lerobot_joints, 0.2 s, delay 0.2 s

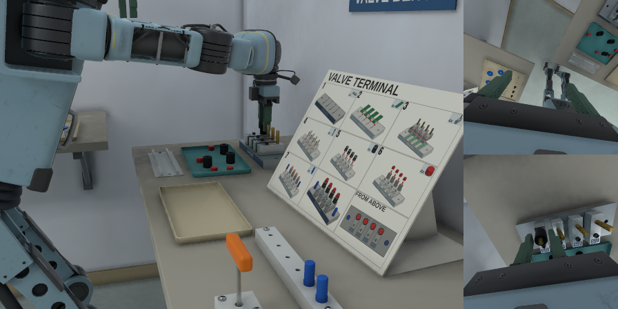R joints 103 -2 -85 38 -100 87 -128, 629 -32 76, -1 0 -100, -20 -98 0, 31. L joints 10 127 45 121 -45 92 -129, 330 279 391, 0 0 -100, 0 -100 0, 110. Torso joints 444. Base. Camera -52 -1196 381, 42 86 -28, 90 -44 -1
{"right_j1.pos": 102.9, "right_j2.pos": -2.4, "right_j3.pos": -84.5, "right_j4.pos": 38.2, "right_j5.pos": -100.0, "right_j6.pos": 86.8, "right_j7.pos": -128.2, "right_grip.pos": 28, "left_j1.pos": 9.5, "left_j2.pos": 127.4, "left_j3.pos": 44.7, "left_j4.pos": 121.0, "left_j5.pos": -44.8, "left_j6.pos": 91.6, "left_j7.pos": -129.1, "left_grip.pos": 100, "t1.pos": 444.2, "forward.pos": 0.0, "left.pos": 0.0, "turn_left.pos": 0.0}

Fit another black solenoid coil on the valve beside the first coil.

{"right_j1.pos": 105.0, "right_j2.pos": 3.4, "right_j3.pos": -83.6, "right_j4.pos": 52.8, "right_j5.pos": -98.8, "right_j6.pos": 90.8, "right_j7.pos": -119.7, "right_grip.pos": 31, "left_j1.pos": 9.5, "left_j2.pos": 127.4, "left_j3.pos": 44.7, "left_j4.pos": 121.0, "left_j5.pos": -44.8, "left_j6.pos": 91.6, "left_j7.pos": -129.1, "left_grip.pos": 100, "t1.pos": 444.2, "forward.pos": 0.0, "left.pos": 0.0, "turn_left.pos": 0.0}
